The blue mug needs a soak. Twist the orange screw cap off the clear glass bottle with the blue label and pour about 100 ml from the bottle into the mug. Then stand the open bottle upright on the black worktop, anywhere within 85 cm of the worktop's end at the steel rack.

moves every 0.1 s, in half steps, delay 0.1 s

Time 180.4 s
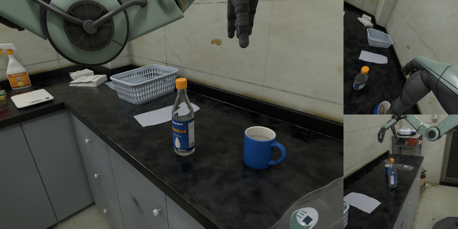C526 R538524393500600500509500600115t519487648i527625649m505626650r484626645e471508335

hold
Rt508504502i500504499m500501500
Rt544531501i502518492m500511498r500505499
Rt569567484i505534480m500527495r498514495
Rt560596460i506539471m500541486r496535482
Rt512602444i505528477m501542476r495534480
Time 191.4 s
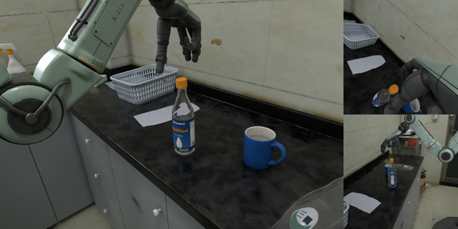C526 R502539406498600502560500580115t524489648i530625649m508626650r486548582e437538337

R500502500500512500500t497507501i500492501m500494500
R500502500498526499500t499511501i500490500m500491500
R499502502498546499500t500510500i500490500m500490500
R499502502498562499500t500507500i500490500m500490500
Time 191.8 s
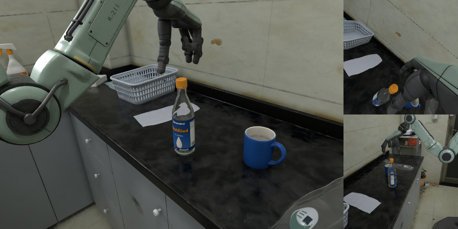C526 R502540406498600501575501566097t520498650i530613650m508616650r486548580e435539339

R499502502498576499500t500504498i500490500m500490500
R499504502496582498500t500503498i500489500m500489500
R499504502496576498500t500506500i500489500m500489500
R501502503496566498500t500509500i500495500m500489500
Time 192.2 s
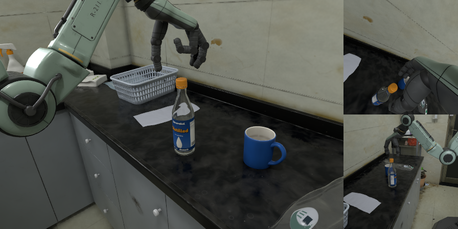C526 R502541406499600501598501520080t520504648i530601650m508604650r486548580e431538344

R502502501496548498500t500511500i500496500m500495500
R500502500498530499500t500510500i500497500m500495500
R498500499498514499500i500494499m500496499r500501498
Rt499500500i500499500m500499500r500501500
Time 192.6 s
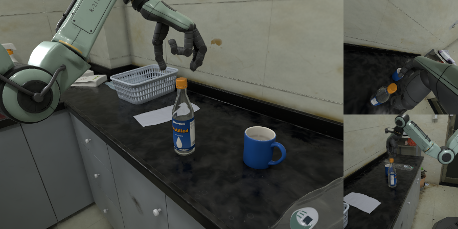C526 R502541406500600500599500488061t520516649i530595650m508596650r486548580e430535350

Rt500501500m500500501
Rt500501500m500501500r500500501
Ri500498500m500498500
R502504501t500504500i500495500m500494500
R502510501t500505500m500495500
R499518502t500505500i500496500m500496500
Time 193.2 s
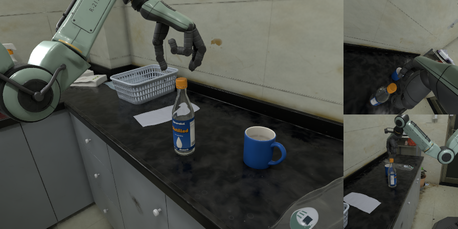C526 R502541406500600500599500488055t520518649i530592650m508593650r486549580e430535350

R499524502t500501500i500499500m500499500
R501528503t500505499i500497499m500496499r500500498
R503530504t500501500i501500500m500499500r500499500
R504528502503500499500t500502500i500499500m500499500
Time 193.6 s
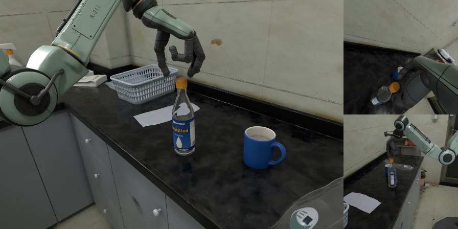C526 R502547407500600499599500488045t520524648i530588649m508587649r486549579e429537348

R502524501t500499500i500501500m500502500r500500501
R500518500m500501500
R499510502
R499504502
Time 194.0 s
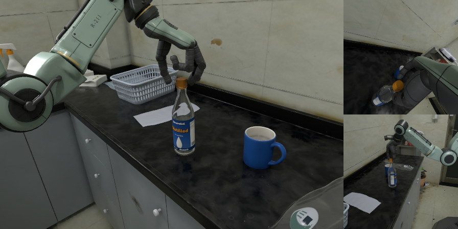C526 R503552407500600500599500488046t520524648i530588650m508588650r486548580e428538347

hold
hold
Ri500501500
Rt500503500i500497500m500496500
Rt500504500i500496500m500495500
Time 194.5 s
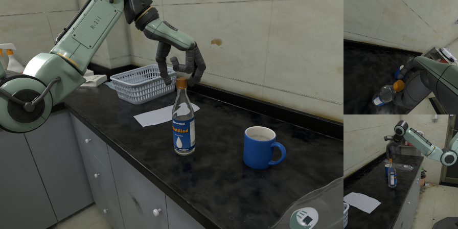C526 R503552407500600501599500488046t520523648i531589650m508588650r486549580e427538347

Rt500504500m500495500
Rt500504500i500496500m500495500
Rm500495500
Rt500503500i500496500m500495500
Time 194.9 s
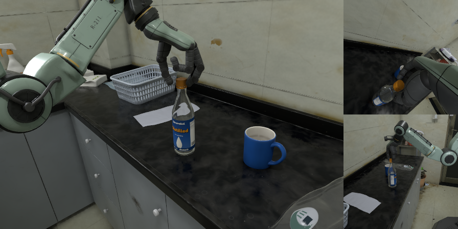C526 R503552407500600501599500488036t520528648i531583650m508582650r486549580e428538346

R500500500t500503500i500497500m500501500
Rt500503500i500497500m500502500
Rt499503500i500497500
Rt499504500i500501500
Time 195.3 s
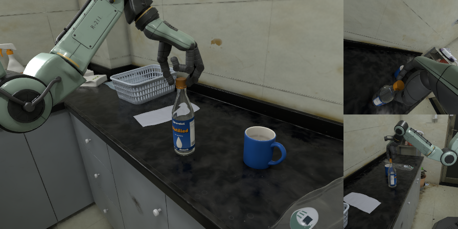C526 R503552407500600501599500488031t520531648i531580650m508582650r486549580e428538346

hold
Rt500504500
Rt500503500
Rt500503500
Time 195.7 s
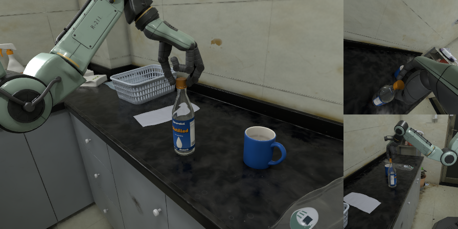C526 R503552407500600501599500488028t519535648i531582650m508582650r486549580e428538347

Rt501505499i500497500m500496499r500500499
Rt502516495i499491498m500491497r500500496
Rt503526490i498486496m499486494
Rt503527490i498486496m499486495r500500496
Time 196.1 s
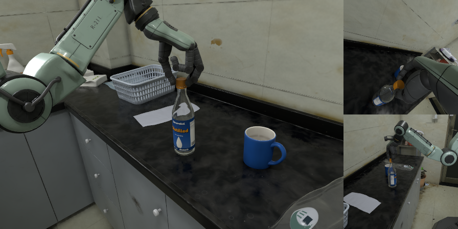C526 R503552407500600501599500488024t519538648i531580650m508580650r486549577e427538346

Rt503527490i498486496m499486495r500500497
R500506500r500500497
R500516500r500501497
R500520500499490502500i498486496r500501497
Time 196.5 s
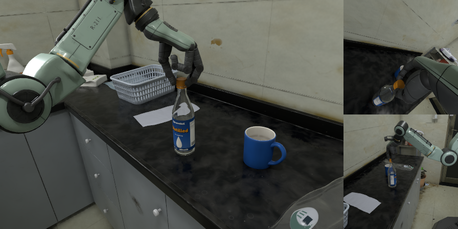C526 R503553407501600501599499488022t519539648i531580649m507579649r486549573e427538346

R500520500499476502500
R501518498497464501500r500501497
R500516500497452501500
R498516499499446502500
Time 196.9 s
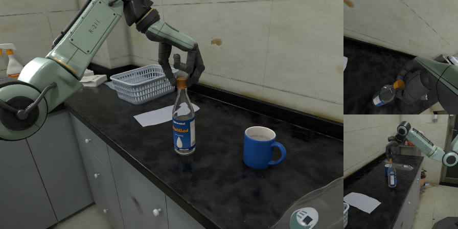C526 R503553407501600501600499509021t520539648i530580649m507579649r486550570e427540343

R498518499499446502500t501526490m501488496r500501498
R500516500499446502500
R499516502499446502500
R497516501499446502500
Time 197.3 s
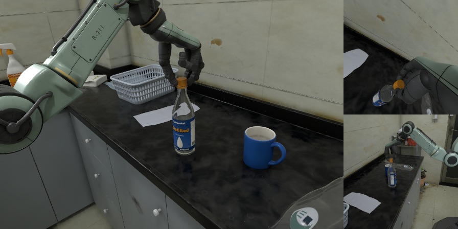C526 R503553407501600501588499548022t520539648i531580649m508579649r486551568e427542337

R497516501499444502500
R498518499499444502500
R498518499499446502500
R498516499498446504500
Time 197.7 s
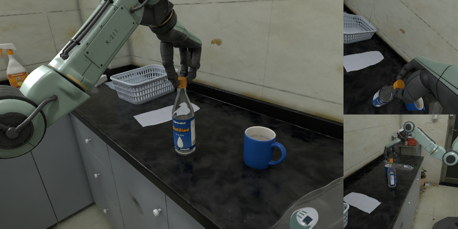C526 R503552407501600501561498579022t520539648i531580649m508579649r486551567e431542334

R498518499496446503500
R500518500497446501500
R498518499499446502500
R497518501498446504500
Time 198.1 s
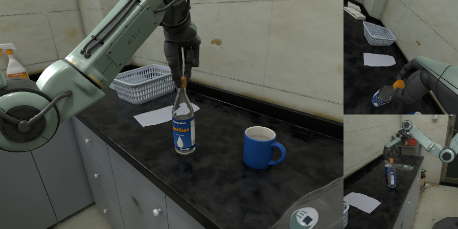C526 R503552407501600501525499597022t520539648i531580649m508579649r486551567e438539334

R497516501496446503500
R500516500497446501500
R500516500499444502500
R498516499498446504500
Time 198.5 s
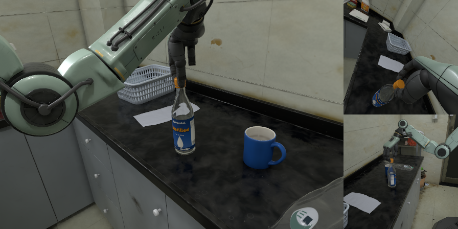C526 R503552407501600501485499599022t520539648i531580649m508579649r486551567e446534336

R498516499497460501500t500526490
R498516499497474501500
R497516501499486502500
hold
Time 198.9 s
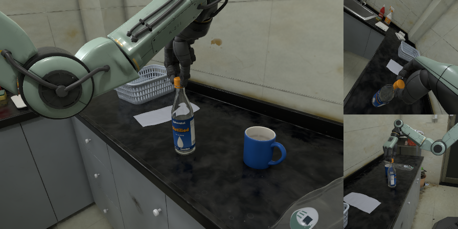C526 R503552407501600501459499591022t519539647i531580649m508579649r486551567e452529339

R498516499
hold
R501502503500500500500
R499504502
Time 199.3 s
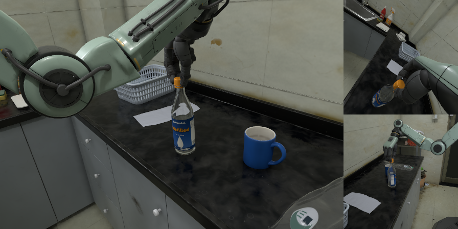C526 R503552407501600501459499591022t519539647i531580649m508579649r486551567e453528340

R498506499497500501500
R497498496497508501500t501523492i498487496m500489496
R496490498499520502500t502526491i498486496m500487496
R497484501499538502500
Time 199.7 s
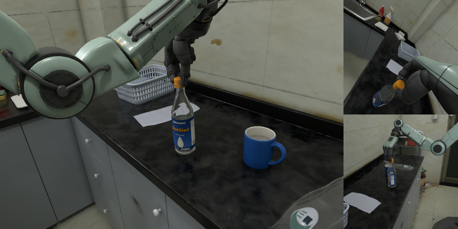C526 R503552407500600500463500593022t518538648i531580649m508580650r486551567e452529339

R500480500498556499500
R498484499498570499500m499487495
R497486501498580499500
R499488502498584499500
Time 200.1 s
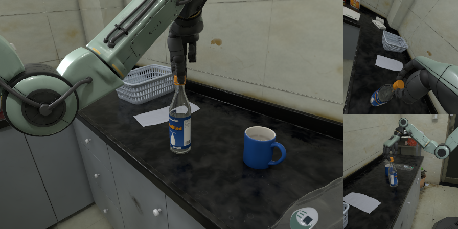C526 R503549407499600499508501600022t518539648i531579649m508580650r486551567e445534337

R502492501501584498500
R500494500499584497500
R498494499499584497500
R497494501499584497500
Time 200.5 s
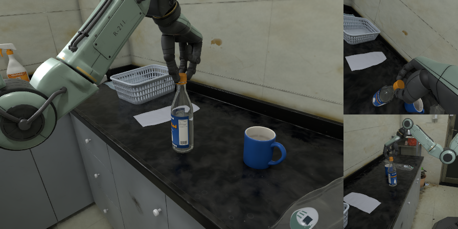C526 R503549407498600499567502574022t518539648i531579649m507580650r486551567e434540336

R499494502499584497500t504526491
R499494502497584496500
R500496500496584498500
R500498500498576499500
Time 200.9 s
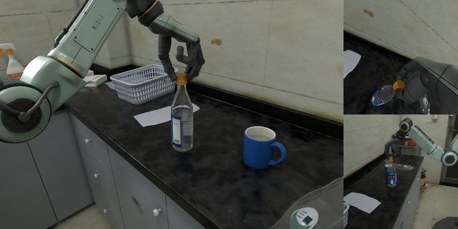C526 R503549407499600500598501519022t518539648i531580649m507580650r486551567e429540342

R499500502498566499500
R499502502496548498500
R500506500496530498500
R498506499498514499500
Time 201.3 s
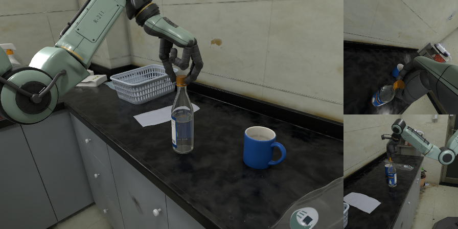C526 R503550407499600499597500475022t518539648i531580650m507580650r486551567e429536350

R498504499500504500500
hold
hold
R501504498
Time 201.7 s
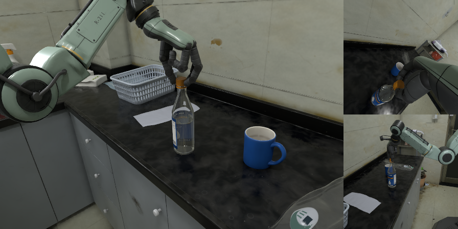C526 R503552407499600499596500471022t518539648i531580650m507580650r486551567e429535351

R501512498
R499514497500492500500
R498512499499478502500
R498510499499464502500
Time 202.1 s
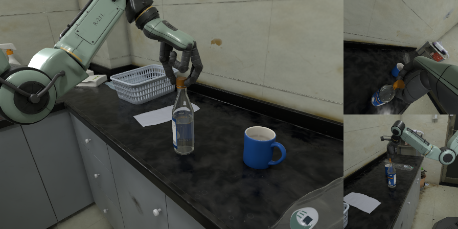C526 R503552407500600500597500476022t519539648i531580649m507579650r486551567e429536350

R501508498499454502500
R499508497499448502500
R499508497499446502500
R498510499499446502500
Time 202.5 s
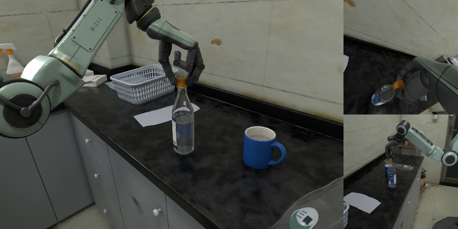C526 R503552407500600499599500511022t519539648i531580649m507579650r486551567e428539344

R500508500499446502500
R501508498501446503500
R499510497501446503500
R499510497501446503500
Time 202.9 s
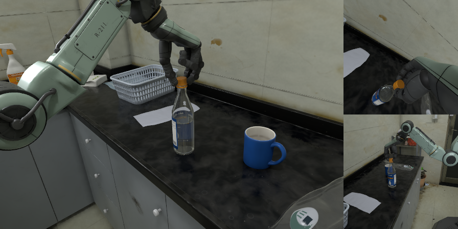C526 R503552407500600499587501549022t519539648i531580649m507579649r486551567e428541338

R498508499499446502500
R500508500499446502500
R500508500501446503500
R500510500501446503500
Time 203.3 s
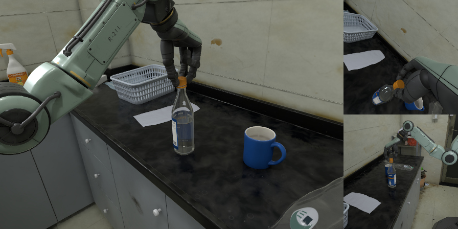C526 R503552407500600499560501580022t519539648i531580649m507579649r486551567e432541335

R498510499499444502500
R498510499499444502500
R499510502498446504500
R497508501498446504500
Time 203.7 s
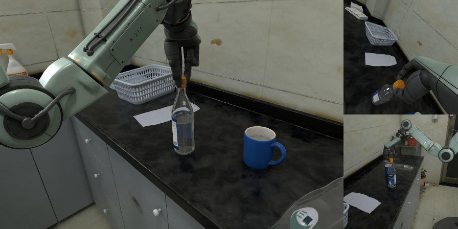C526 R503552407501600499523501597022t519539648i531580649m507579649r486551567e439538335

R498510499500446504500
R498510499501446503500
R498510499499456502500
R497510501499472502500
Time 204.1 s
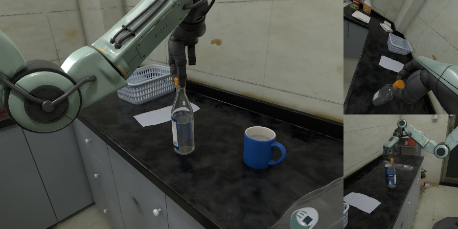C526 R503552407500600500484500599022t519539648i531580649m507579649r486551567e447533337

R496510500499486502500
hold
R498510499
hold
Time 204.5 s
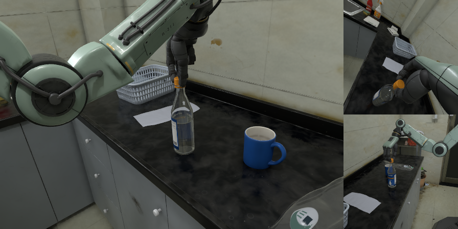C526 R503552407500600500475500597022t519539648i531580649m507579649r486551567e450531338

Rt502526490i498485495
R496504500
R496496500
R497484501
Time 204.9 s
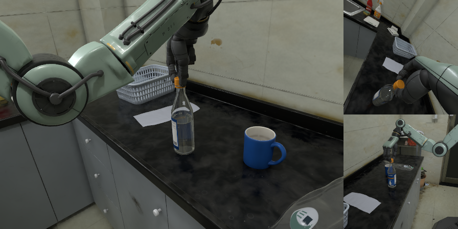C526 R503552407500600499475500597022t519538648i531579649m507579649r486551567e450531338

R500470500
R500470500
R498484499
R500492500
